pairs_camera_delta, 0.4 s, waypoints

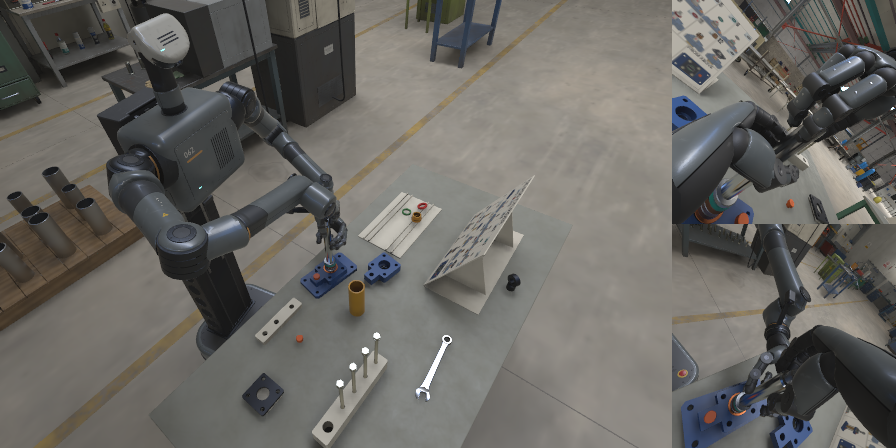R -31 9 1163, 5 72 69, 16 -69 71, 38, tips 17 19 123, 26 74 125, 6 74 125, -13 40 66. L -31 57 1194, -40 69 -61, -92 -25 31, 28, tips 17 -25 124, 26 -69 125, 6 -69 125, -13 -40 67. Base. Camera 1839, -6 -71 -70

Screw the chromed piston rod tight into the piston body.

R: position x=+0 y=+0 z=-1 rotation rx=-2.1 ry=-32.0 rz=-30.8 grip=-1 thumb thumb_x=+0 thumb_y=+0 thumb_z=+0 index index_x=+0 index_y=+0 index_z=+0 middle middle_x=+0 middle_y=+0 middle_z=+0 ring ring_x=+0 ring_y=+0 ring_z=+0 | L: position x=+0 y=+0 z=+0 grip=+1 thumb thumb_x=+0 thumb_y=+0 thumb_z=+0 index index_x=+0 index_y=-1 index_z=+0 middle middle_x=+0 middle_y=+0 middle_z=+0 ring ring_x=+0 ring_y=+0 ring_z=+0 | base forward=+0 left=+0 turn_left=+0.0
